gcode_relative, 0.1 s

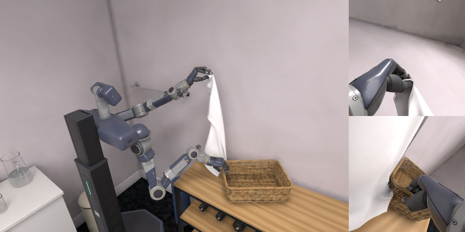R 413 -536 107, 20 -27 -94, 55 -76 34, 2, tips 16 40 122, 20 57 124, 3 58 124, -13 58 123, -27 62 109. L 492 -410 685, 57 -82 -4, -3 3 -100, 0, tips 14 -39 125, 21 -51 126, 3 -51 126, -12 -47 122, -28 -49 110. Camera -544 -1021 999, 68 60 -42, 63 -78 -8

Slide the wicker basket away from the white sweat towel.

T1 G91 G1 X-0.2 Y-0.2 Z0.0 A0.0 B0.0 C0.0 S0.0
T1 M100 (index) -0.2 1.9 2.0
T2 G91 G1 X-0.2 Y-0.2 Z0.0
